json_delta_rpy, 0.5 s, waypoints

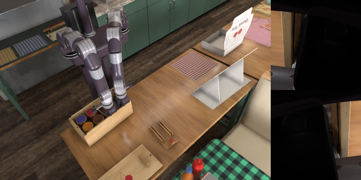R 438 -200 65, -6 0 -100, 99 9 -6, 20. L 429 -95 66, -5 0 -100, -99 -9 5, 20. Base. Camera 1221 -463 1092, -60 36 -71, 60 79 -10

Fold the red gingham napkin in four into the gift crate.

{"right": {"position": {"x": -6.7, "y": -4.8, "z": 80.6}, "rotation": {"roll": 0.1, "pitch": -2.6, "yaw": 0.0}, "grip": 0.27}, "left": {"position": {"x": -8.3, "y": 0.4, "z": 76.3}, "rotation": {"roll": 0.0, "pitch": -3.0, "yaw": 0.1}, "grip": 0.26}, "base": {"forward": 0.0, "left": -0.2, "turn_left": 0.0}}
